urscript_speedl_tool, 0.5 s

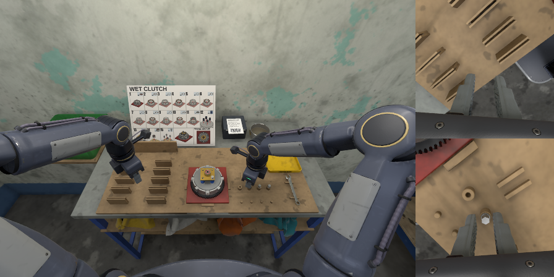R 169 663 396, 0 100 0, 50 0 87, 20. L -252 559 355, 0 100 0, 71 0 -70, 24. Base. Camera 722, 0 72 70, 100 0 0

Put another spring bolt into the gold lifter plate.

speedl(in_tool([0.004, 0.002, 0.031, 0.00, 0.00, 0.00]), a=5) # right
rq_move(254) # right
speedl(in_tool([0.000, 0.000, 0.000, 0.00, 0.00, 0.00]), a=5) # left
rq_move(200) # left
set_base([0.000, 0.000, 0.000])
